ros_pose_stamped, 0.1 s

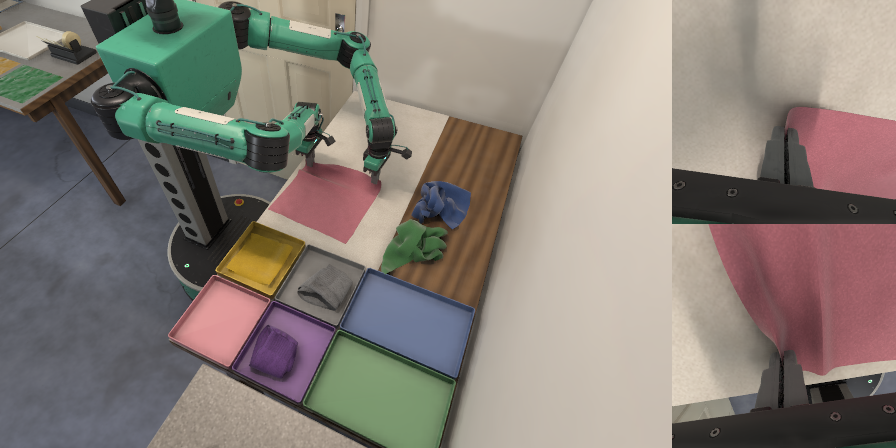R 396 129 30, 1 0 -100, -1 -100 0, 2. L 640 138 42, 0 0 -100, -7 -100 0, 2. Base. Camera 925 -778 1013, -26 56 -79, 90 43 0
right_pose: {position: {x: 0.3964, y: 0.1290, z: 0.0300}, orientation: {x: -1.000, y: 0.004, z: -0.003, w: 0.002}}
right_gripper: {position: 0.0021}
left_pose: {position: {x: 0.6400, y: 0.1380, z: 0.0419}, orientation: {x: -0.999, y: 0.034, z: 0.000, w: 0.000}}
left_gripper: {position: 0.0018}
base: {forward: 0.0000, left: 0.0000, turn_left: 0.000}

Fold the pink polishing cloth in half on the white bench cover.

right_pose: {position: {x: 0.3962, y: 0.1297, z: 0.0373}, orientation: {x: -1.000, y: 0.004, z: -0.002, w: 0.002}}
right_gripper: {position: 0.0000}
left_pose: {position: {x: 0.6400, y: 0.1381, z: 0.0418}, orientation: {x: -0.999, y: 0.034, z: 0.000, w: 0.000}}
left_gripper: {position: 0.0014}
base: {forward: -0.0001, left: 0.0000, turn_left: 0.000}
